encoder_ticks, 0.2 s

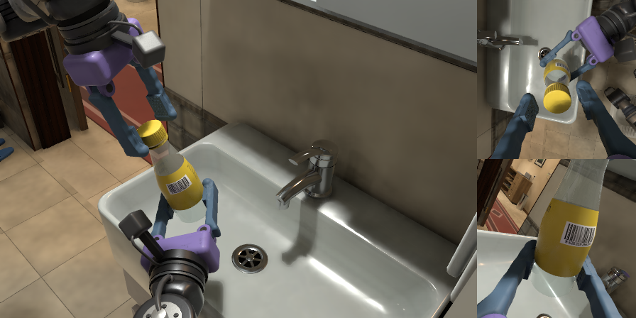R joints 46 -16 -51 55 -72 38 -100, 503 294 956, 3 100 0, 94 -3 34, 46. L joints 82 59 -55 119 -97 105 29, 459 291 1078, 34 -1 -94, -41 -90 -14, 52. Torso joints 208. Camera 549 -157 1401, 4 77 -64, 100 -2 3
2577,1871,1468,2675,1233,2483,915,46,2979,2717,1419,3405,940,3246,2381,52,208

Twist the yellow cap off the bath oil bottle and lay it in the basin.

2577,1871,1468,2675,1233,2483,916,36,2983,2721,1414,3407,941,3240,2124,52,208
